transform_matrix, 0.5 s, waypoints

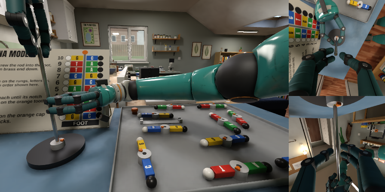R 530 41 125, -30 95 1, -95 -30 0, 16, tips 0 -17 145, 12 17 147, -12 16 147. L 524 54 243, 0 0 -100, -100 4 0, 11, tips 0 15 145, 12 -16 146, -12 -12 145. Base. Head -24 15. Camera 191 -38 217, 88 -39 -26, -40 -91 0
right matrix: -0.001 -0.953 -0.302 0.530 0.010 -0.302 0.953 0.041 -1.000 -0.002 0.010 0.125; gripper: 0.016; thumb: 0.000 -0.017 0.145; index: 0.012 0.017 0.147; middle: -0.012 0.016 0.147
left matrix: -0.040 -0.999 0.001 0.524 -0.999 0.040 0.003 0.054 -0.003 -0.001 -1.000 0.243; gripper: 0.011; thumb: 0.000 0.015 0.145; index: 0.012 -0.016 0.146; middle: -0.012 -0.012 0.145
base: 0.000 0.000 0.000
head: -0.416 0.262

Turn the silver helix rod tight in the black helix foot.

right gripper: 0.017; middle: -0.012 0.017 0.147
left matrix: 0.892 -0.451 -0.002 0.518 -0.451 -0.892 0.007 0.049 -0.005 -0.006 -1.000 0.243; gripper: 0.015; thumb: 0.000 0.017 0.145; middle: -0.012 -0.015 0.146
